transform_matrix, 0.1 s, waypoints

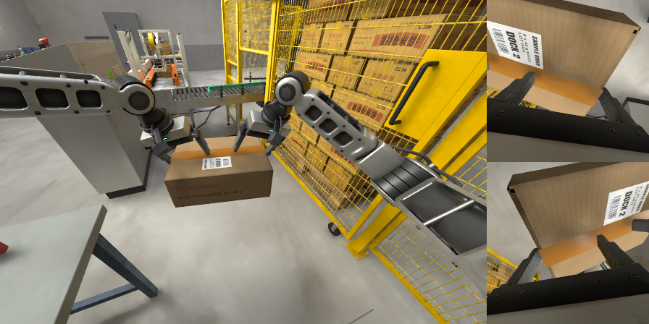R 536 -98 182, 29 33 -90, -9 95 31, 97. L 538 97 176, 29 -27 -92, 8 96 -26, 110. Base. Head -8 38. Camera 126 -12 458, 78 -11 -61, -14 -99 0
right matrix: -0.953 -0.094 0.289 0.536 0.006 0.945 0.327 -0.098 -0.304 0.313 -0.900 0.182; gripper: 0.097
left matrix: -0.953 0.076 0.293 0.538 -0.005 0.964 -0.267 0.097 -0.303 -0.256 -0.918 0.176; gripper: 0.110
base: 0.000 0.000 0.000
head: -0.140 0.662

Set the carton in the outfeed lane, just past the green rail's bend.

right matrix: -0.951 -0.121 0.284 0.535 -0.009 0.931 0.365 -0.091 -0.309 0.344 -0.887 0.183; gripper: 0.095
left matrix: -0.951 0.082 0.298 0.536 -0.008 0.957 -0.290 0.089 -0.309 -0.278 -0.910 0.179
base: 0.057 0.000 0.000
head: -0.150 0.661
